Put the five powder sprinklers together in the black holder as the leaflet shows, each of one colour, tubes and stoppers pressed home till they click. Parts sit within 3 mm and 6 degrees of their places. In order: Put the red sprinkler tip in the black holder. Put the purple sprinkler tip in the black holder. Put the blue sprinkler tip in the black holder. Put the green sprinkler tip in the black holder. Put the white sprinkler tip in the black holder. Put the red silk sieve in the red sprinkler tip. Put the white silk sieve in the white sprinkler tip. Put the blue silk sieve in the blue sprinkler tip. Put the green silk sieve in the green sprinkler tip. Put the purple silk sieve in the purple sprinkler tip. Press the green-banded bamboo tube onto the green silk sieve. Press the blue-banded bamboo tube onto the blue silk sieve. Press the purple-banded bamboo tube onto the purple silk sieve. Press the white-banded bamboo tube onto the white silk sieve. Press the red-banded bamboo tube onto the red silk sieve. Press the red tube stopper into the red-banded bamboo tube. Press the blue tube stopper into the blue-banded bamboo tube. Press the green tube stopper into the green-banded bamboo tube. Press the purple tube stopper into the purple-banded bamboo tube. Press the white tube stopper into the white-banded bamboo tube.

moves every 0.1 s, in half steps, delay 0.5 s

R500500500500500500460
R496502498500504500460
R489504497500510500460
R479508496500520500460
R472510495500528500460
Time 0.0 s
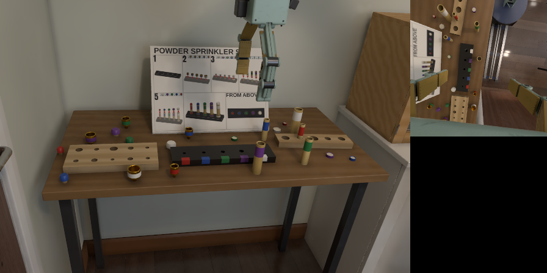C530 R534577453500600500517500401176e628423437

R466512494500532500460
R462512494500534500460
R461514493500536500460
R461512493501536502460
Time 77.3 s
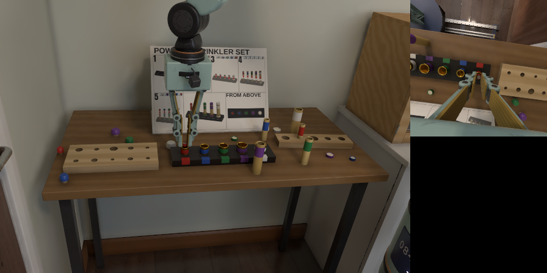C530 R492626469500600501402500483014e571458442

hold
hold
hold
hold
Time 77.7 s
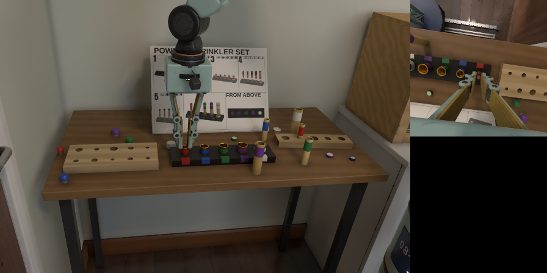C530 R492627469500600501402500483026e571458442

R506486503500498500515
R517472509500496500500
R539470524498490501500
R560480539500484500500
R578486554500478500500
R587484558500476500500
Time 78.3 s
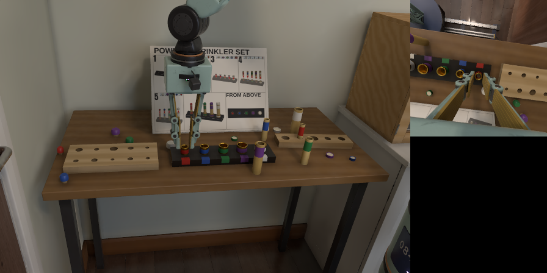C530 R493626469500600501402500482028e571458442

R592486562499476498500
R591486561501476497500
R590486563501474497500
R593484564502474496500
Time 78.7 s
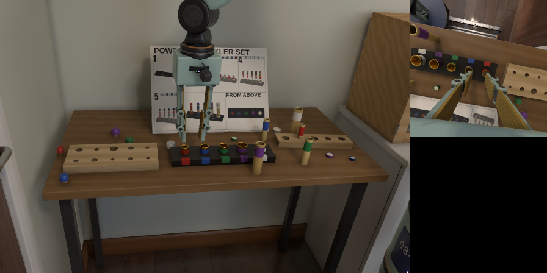C530 R502622475499600501403500474043e581452445

R593486564502476496500
R593486561502476496500
R593486564501476495500
R591486565501474495500
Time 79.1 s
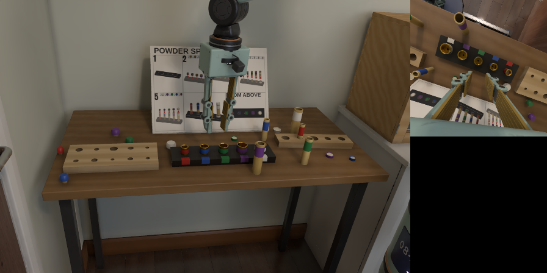C530 R521619488498600500410498457043e593446452

R590488563502474496500
R590486563502476496500
R590484563502476496500
R587492563501476495500
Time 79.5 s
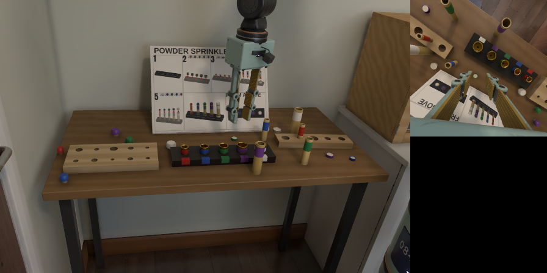C530 R540616501497600500419498441043e606441457

R574510552502480496500
R555532540502484496500
R532562523
R516582512
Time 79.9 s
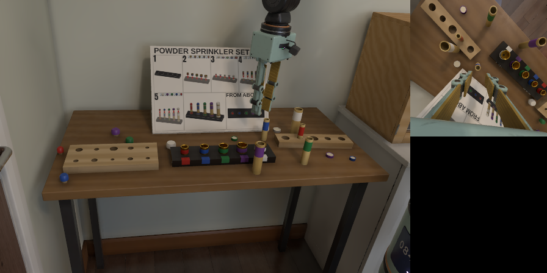C530 R559613514497600499431498427043e617438462

R505580504
R501560502
R498534501503500498500
R498518501
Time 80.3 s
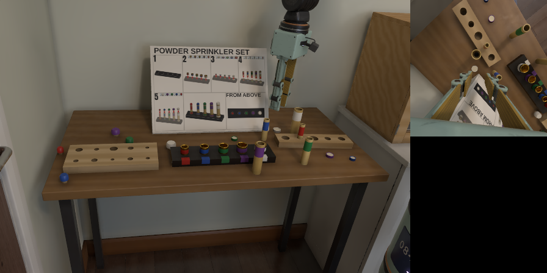C530 R573616524497600499442497418043e621440470

hold
hold
hold
R500514500
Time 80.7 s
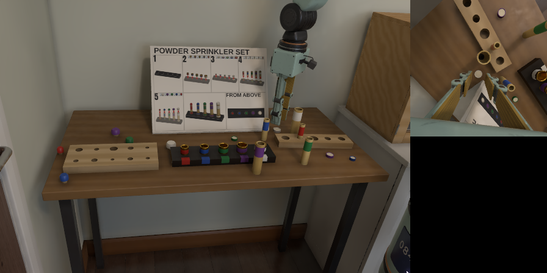C530 R574631525499600499442499418043e614446477

R500526500
R500530500
R500520500
R500510500
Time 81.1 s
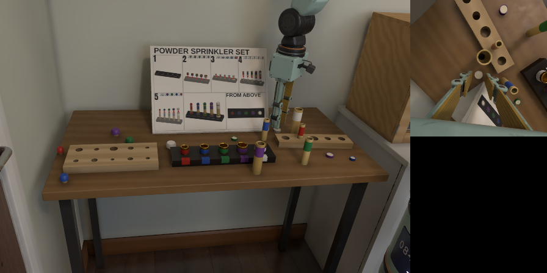C530 R574632525500600500442500418043e613447478

hold
hold
R500500500500500500460
R500500500500500500460
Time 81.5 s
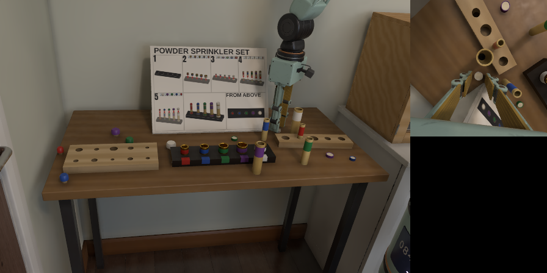C530 R574637525500600500442500418043e611449481

R500500500500500500460
R500500500500500500460
R500500500500500500470
hold
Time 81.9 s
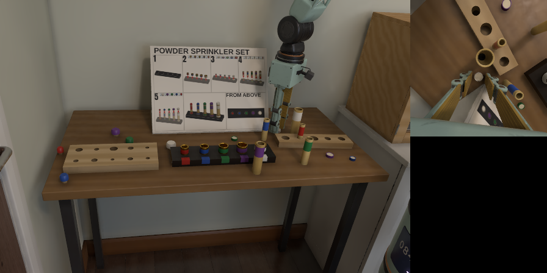C530 R574638525500600500442500418043e610450481

hold
hold
R500480500
R500456500
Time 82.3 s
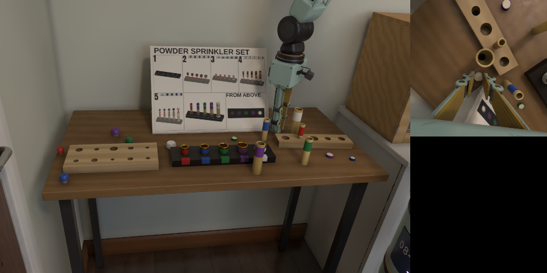C530 R574638525500600500442500418026e610450481

R499426498
R498410497
R495412487499502498500
R490430476497506499500
R480458461497518499500
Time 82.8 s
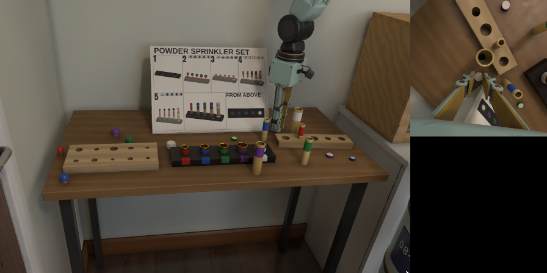C530 R574633525499600500442500418026e613447478

R473478446497530499500
R466494434499536498500
R465500428498536501500
R463504424498536501500
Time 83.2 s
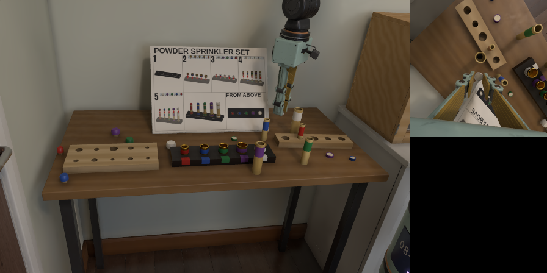C530 R573616522499600501441500419026e621439466

R461504425497538502500
R460504424497538502500
R463506424497536502500
R463506424497536502500
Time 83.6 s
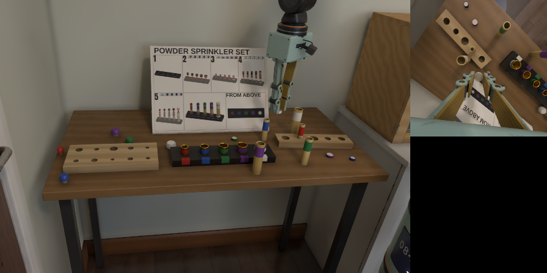C530 R566614507500600502421501439026e619436458

R464508431495536503500
R470518441495532503500
R478530455497524502500
R487542470497514502500
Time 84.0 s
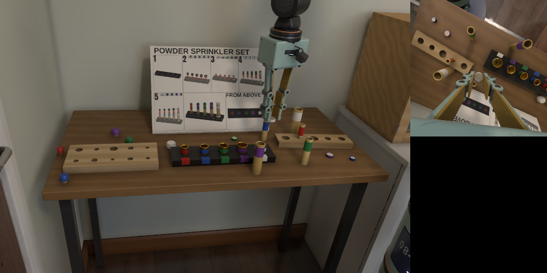C530 R559614494501600502409502459026e615435450

R494544485
R497532495
R499516498
hold
